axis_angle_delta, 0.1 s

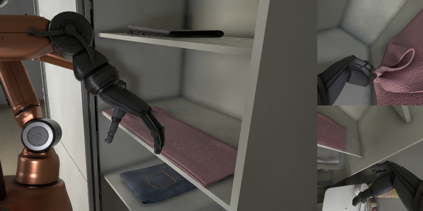R 446 -118 1163, 0 0 -100, 100 0 0, 81, tips 13 -10 103, 18 89 104, 3 90 105, -11 90 102. L 205 504 1059, 8 25 -96, -51 -82 -25, 0, tips 15 -36 102, 20 -48 105, 4 -49 105, -11 -43 102. Camera 568 -532 1373, -17 94 -30, 98 19 3

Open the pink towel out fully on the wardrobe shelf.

right position: 0.1 0.0 0.0; rotation: 0.75 0.65 -0.06 0.1
left position: 2.6 2.0 3.8; rotation: 0.74 -0.09 0.67 9.0; gripper: 0.0; thumb: 0.2 -2.5 -1.3; index: -0.3 1.8 -0.8; middle: 0.0 0.9 -0.4; ring: 0.0 0.0 0.0
